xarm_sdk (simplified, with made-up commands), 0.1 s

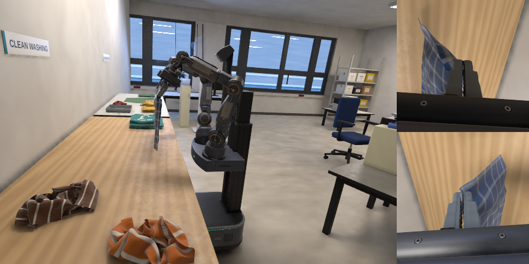R 426 -222 1158, 50 0 -87, -87 0 -50, 3. L 427 245 1171, 50 0 -86, 86 1 50, 2. Base. Camera 478 1474 1318, -21 -94 -28, -98 20 7
right.set_servo_cartesian([426.5, -222.1, 1158.3, -150.1, 0.0, -89.9])
right.set_gripper_position(20)
left.set_servo_cartesian([426.6, 245.4, 1171.3, 149.7, 0.2, 90.3])
left.set_gripper_position(14)
base.move(0.0, 0.0, 0.0)

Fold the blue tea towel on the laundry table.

right.set_servo_cartesian([436.7, -223.8, 1152.5, -150.1, 0.0, -89.9])
right.set_gripper_position(8)
left.set_servo_cartesian([437.8, 247.6, 1165.9, 149.7, 0.2, 90.3])
left.set_gripper_position(0)
base.move(-0.1, -0.2, 0.0)
